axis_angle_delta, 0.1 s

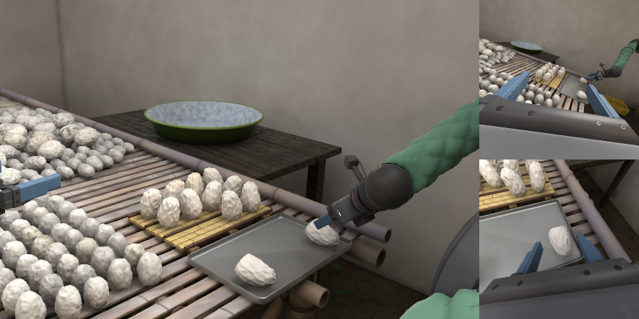R 719 -121 92, 76 -3 -65, 13 -97 19, 67. L 668 517 306, 58 -81 -7, -81 -58 1, 110. Camera -47 557 561, 83 -46 -32, -48 -88 4

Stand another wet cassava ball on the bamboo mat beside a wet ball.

right position: 0.0 -0.2 -0.4; rotation: -0.36 0.81 -0.46 0.3
left position: 0.2 0.1 -0.2
